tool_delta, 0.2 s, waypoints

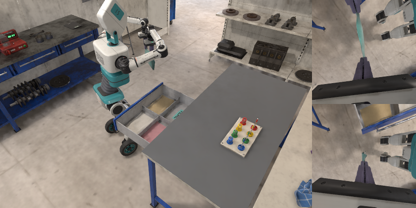R -62 1038 1815, 0 100 0, -93 0 -37, 2. L -125 1039 1977, 0 100 0, -93 0 -37, 2. Base. Camera 2052, -2 67 74, 100 2 0

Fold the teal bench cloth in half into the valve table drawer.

R501500500500500500499 L500500500500500500499 B510500436
